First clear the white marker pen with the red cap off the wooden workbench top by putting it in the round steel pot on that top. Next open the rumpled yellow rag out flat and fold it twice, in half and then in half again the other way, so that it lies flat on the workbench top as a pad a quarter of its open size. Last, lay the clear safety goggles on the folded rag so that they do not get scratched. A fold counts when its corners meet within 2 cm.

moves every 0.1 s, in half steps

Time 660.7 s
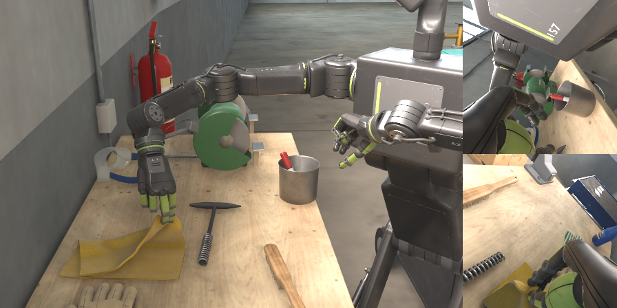C523 R463636488500600500531500405001t515534625i524550626m507551626r490543556l478542551e493584573 L561609506452582531496534406034t516478625i524429626m506429625r490460566l478461560e638575420

R497512491501498502500
R489528481
R487536475499496503500
R486538473497496503500
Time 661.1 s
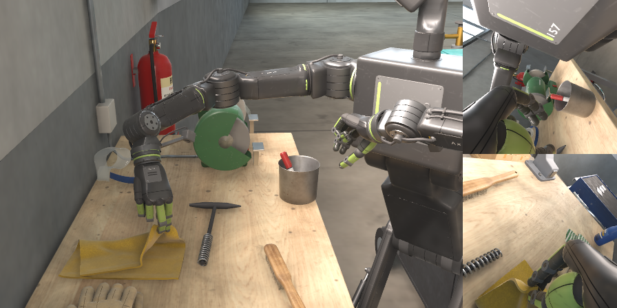C523 R460641485499600500532500405001t515534625i524550626m507551626r490543556l478542551e494587567 L561609506452582531496534406034t516478625i524429626m506429625r490460566l478461560e638575420

R490536472497496503500
R497534474498494505500e508514452
R506526475498494505500
R510522475498494505500
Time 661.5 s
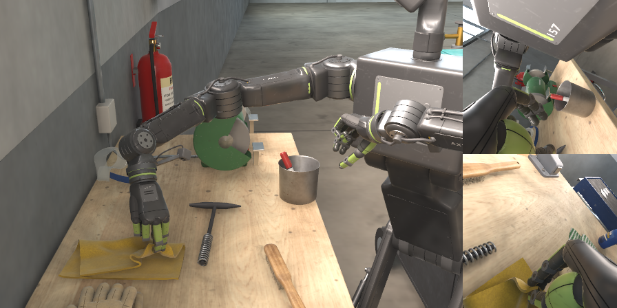C523 R459649479497600498536499407001t515534625i524550626m507551626r490543556l478542551e495590558 L561609506452582531496534406034t516478625i524429626m506429625r490460566l478461560e638575420

R519520476497492503500
R523518475497490503500
R525518474496490506500
R527518473496490506500
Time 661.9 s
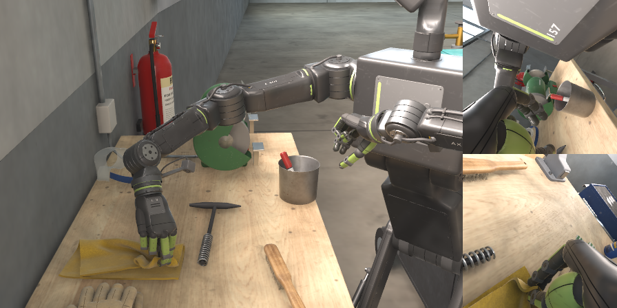C523 R462654473494600495542498409001t515534625i524550626m507551626r490543556l478542551e497593554 L561609506452582531496534406034t516478625i524429626m506429625r490460566l478461560e638575420

R525516476497492503500
R522514479497492503500
R514508491
hold
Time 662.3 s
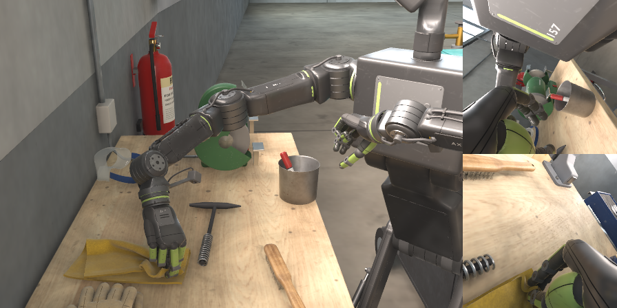C523 R466657469492599493547497412001t515534625i524550626m507551626r490543556l478542551e498595552 L561609506452582531496534406034t516478625i524429626m506429625r490460566l478461560e638575420

R503498501
hold
hold
R507478519503502497500
R510458539506506494500
